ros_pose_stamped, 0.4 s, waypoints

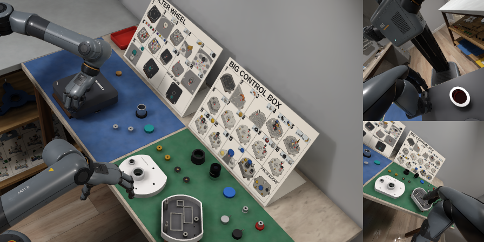R 465 -317 1073, 0 0 -100, 100 0 0, 96, tips 17 -13 122, 29 106 123, 6 107 125, -18 107 121. L 482 183 926, 0 1 -100, 85 52 1, 28, tips 17 -24 123, 26 -69 125, 6 -69 124, -13 -40 67. Base. Camera 291 -1117 2180, 30 64 -71, 93 -35 8
right_pose: {position: {x: 0.4651, y: -0.3171, z: 1.0726}, orientation: {x: -0.707, y: -0.707, z: 0.000, w: 0.000}}
right_gripper: {position: 0.0960}
right_thumb: {thumb_x: 0.0168, thumb_y: -0.0126, thumb_z: 0.1220}
right_index: {index_x: 0.0291, index_y: 0.1060, index_z: 0.1235}
right_middle: {middle_x: 0.0056, middle_y: 0.1069, middle_z: 0.1246}
right_ring: {ring_x: -0.0180, ring_y: 0.1068, ring_z: 0.1211}
left_pose: {position: {x: 0.4821, y: 0.1833, z: 0.9257}, orientation: {x: -0.489, y: -0.872, z: -0.004, w: 0.001}}
left_gripper: {position: 0.0284}
left_thumb: {thumb_x: 0.0166, thumb_y: -0.0243, thumb_z: 0.1233}
left_index: {index_x: 0.0255, index_y: -0.0691, index_z: 0.1251}
left_middle: {middle_x: 0.0056, middle_y: -0.0694, middle_z: 0.1241}
left_ring: {ring_x: -0.0131, ring_y: -0.0402, ring_z: 0.0666}
base: {forward: 0.0000, left: 0.0000, turn_left: 0.000}

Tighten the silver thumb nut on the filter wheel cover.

right_pose: {position: {x: 0.4649, y: -0.3171, z: 1.0731}, orientation: {x: -0.707, y: -0.707, z: 0.000, w: 0.000}}
left_pose: {position: {x: 0.4820, y: 0.1836, z: 0.9263}, orientation: {x: -0.139, y: -0.990, z: -0.002, w: -0.001}}
left_gripper: {position: 0.0289}
left_thumb: {thumb_x: 0.0167, thumb_y: -0.0243, thumb_z: 0.1233}
left_index: {index_x: 0.0260, index_y: -0.0692, index_z: 0.1251}
left_middle: {middle_x: 0.0056, middle_y: -0.0693, middle_z: 0.1241}
left_ring: {ring_x: -0.0133, ring_y: -0.0407, ring_z: 0.0662}
